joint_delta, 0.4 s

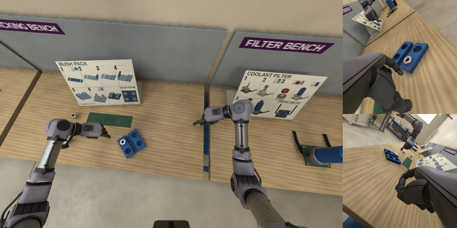R joints 12 12 102 62 -104 -71, 439 -189 122, 0 18 -98, 0 98 18, 0, tips 33 78 94, 26 110 121, 5 40 64, -11 37 58, -27 36 54. L joints -3 44 98 81 -84 -78, 370 400 77, -1 -1 -100, -14 99 0, 38, tips 15 -10 124, 24 -83 126, 5 -43 74, -11 -40 66, -27 -38 60. Torso joints 604. Base. Head 0 69. Camera 216 0 831, 36 0 -93, 0 -100 0

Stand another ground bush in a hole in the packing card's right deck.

Rt500500500i500500500m500500500r500500500l500499500 L574547319553503418499t500500500i500500500m500500500r500500500l500500500 B500500500 E500500
